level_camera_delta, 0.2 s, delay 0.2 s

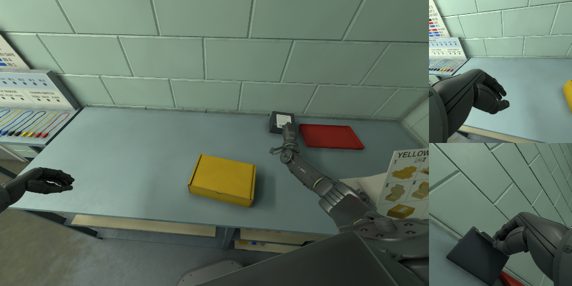R 364 580 604, 18 50 85, 11 -86 49, 0, tips 13 34 104, 20 43 106, 6 44 105, -8 35 51, -18 34 46. L -401 407 202, 52 82 24, 42 0 -91, 9, tips 13 -29 105, 17 -50 105, 4 -50 105, -11 -50 102, -23 -52 92. Base. Head -15 49. Camera 1464, 0 76 65, 100 0 0

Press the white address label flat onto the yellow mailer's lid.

R490462452500500500500t503525487i495484493m498487492r500501499l500500499 L499499496500500500501t500500500i500500500m500500500r500500500l500500500 B500500500 E501500
